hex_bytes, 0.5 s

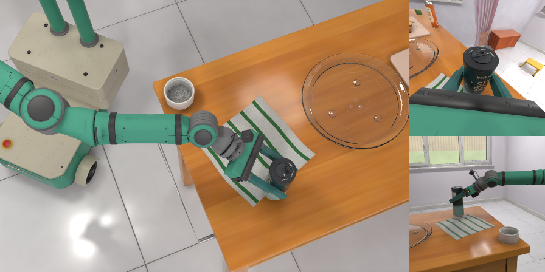R 209 1392 436, 80 50 -34, -39 0 -92, 68. Camera 1504, 0 93 38, 100 0 0

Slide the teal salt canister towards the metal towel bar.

8D49F37267927F68388DA
